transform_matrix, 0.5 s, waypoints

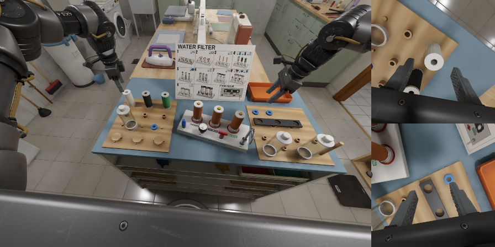R 613 -333 1052, 6 26 -96, 98 -21 0, 57. L 654 377 1033, 0 0 -100, 94 35 0, 66. Camera 124 7 1460, 59 5 -80, 9 -100 0
right matrix: 0.200 0.978 0.058 0.613 0.942 -0.208 0.263 -0.333 0.269 0.002 -0.963 1.052; gripper: 0.057
left matrix: -0.347 0.938 0.002 0.654 0.938 0.347 0.001 0.377 0.000 0.002 -1.000 1.033; gripper: 0.066

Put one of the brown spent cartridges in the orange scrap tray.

right matrix: 0.009 1.000 0.009 0.523 0.833 -0.012 0.553 -0.208 0.553 0.003 -0.833 1.068; gripper: 0.060
left matrix: -0.347 0.938 0.002 0.654 0.938 0.347 0.001 0.377 0.001 0.003 -1.000 1.033
